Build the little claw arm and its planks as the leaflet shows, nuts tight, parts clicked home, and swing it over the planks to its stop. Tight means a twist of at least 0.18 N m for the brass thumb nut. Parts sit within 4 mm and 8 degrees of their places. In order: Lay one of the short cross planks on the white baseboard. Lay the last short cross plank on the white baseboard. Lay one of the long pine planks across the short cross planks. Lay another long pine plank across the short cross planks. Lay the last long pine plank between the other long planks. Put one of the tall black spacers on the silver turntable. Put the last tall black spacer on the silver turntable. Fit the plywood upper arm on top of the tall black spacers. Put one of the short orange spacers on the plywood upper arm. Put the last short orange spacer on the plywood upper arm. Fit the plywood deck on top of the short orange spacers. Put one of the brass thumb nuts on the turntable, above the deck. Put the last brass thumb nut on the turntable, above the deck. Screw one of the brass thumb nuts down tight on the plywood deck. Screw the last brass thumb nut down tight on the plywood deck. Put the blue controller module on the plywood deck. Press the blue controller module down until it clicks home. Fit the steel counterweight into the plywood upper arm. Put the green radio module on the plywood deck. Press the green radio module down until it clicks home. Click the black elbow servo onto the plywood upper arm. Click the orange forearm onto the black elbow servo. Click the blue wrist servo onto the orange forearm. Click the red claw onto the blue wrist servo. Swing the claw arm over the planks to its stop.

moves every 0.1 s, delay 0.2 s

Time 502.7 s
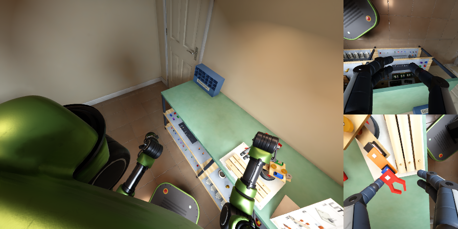C553 R614670305500600500408500461070t500456645i512543647m488543646e563656231 L473683328506597525453481586032t500526645i512476646m488476646e433646227

R483499470500505500500
R487499470499505500500
R490500470500505500500
R493500470500505500500
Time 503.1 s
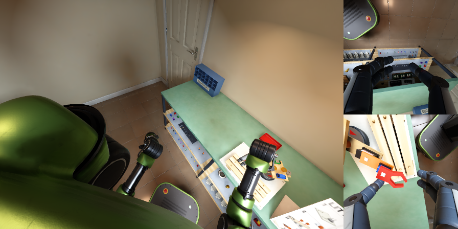C553 R608670295500600501406500466070t500456645i512543647m488543646e559657222 L473683329506597525453481586032t500526645i512476646m488476646e433646227

R495500469500505500500
R498500468499506500500
R500500468499506500500
R502500469500506500500
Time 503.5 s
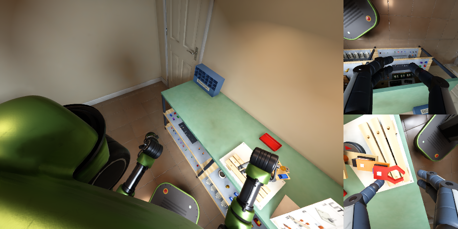C553 R606670285500600501404500472070t500456645i512543647m488543646e554658214 L473683329506597525453481586032t500526645i512476646m488476646e433646227

R504500471500505500500
R505499475500504500500
R505499480499503500500
R505500484499503500500
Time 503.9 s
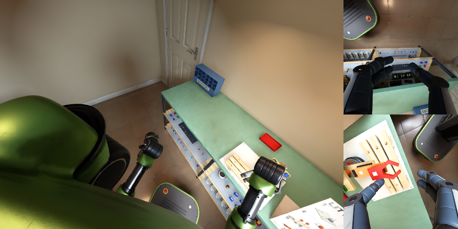C553 R608670275500600501402500478070t500456645i512543647m488543646e551657208 L473683329506597525453481586032t500526645i512476646m488476646e433646227

R504500489
R502500493500501500500
hold
hold
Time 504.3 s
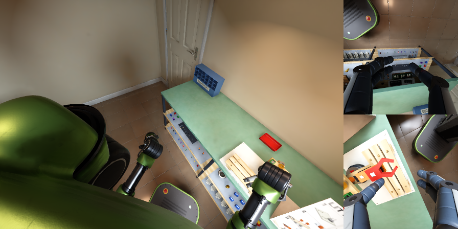C553 R609670271500600500402500481070t500456645i512543647m488543646e549657206 L473683329506597525453481586032t500526645i512476646m488476646e433646227

hold
R499494501
R498487503
R497472504t500499500
R497460504
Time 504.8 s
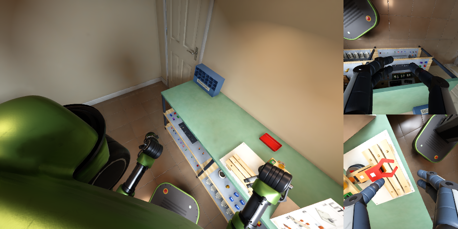C553 R609670271500600500402500480070t500456645i512543647m488543646e549657206 L473683328506597525453481586032t500526645i512476646m488476646e433646227

R498457502
R499463501
R499477500
hold
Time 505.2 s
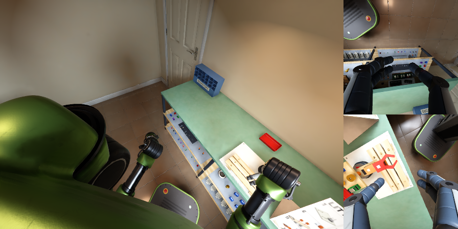C553 R608659272500600501402500481070t500456645i512543647m488543646e554658213 L473683329506597525453481586032t500526645i512476646m488476646e433646227

R500496499
R500499499
hold
hold
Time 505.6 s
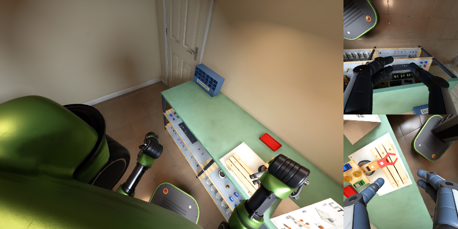C553 R608653272500600500402500481070t500455645i512543647m488543646e557658218 L473683329506597525453481586032t500526645i512476646m488476646e433646227

hold
hold
R500500500
hold
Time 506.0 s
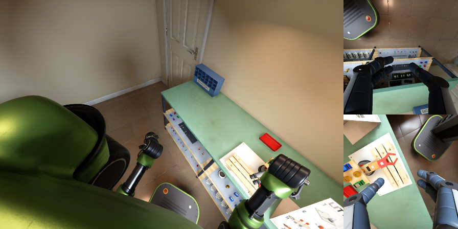C553 R608653272500600500402500481070t500455645i512543647m488543646e557658218 L473683329506597525453481586032t500526645i512476646m488476646e433646227

hold
hold
hold
hold
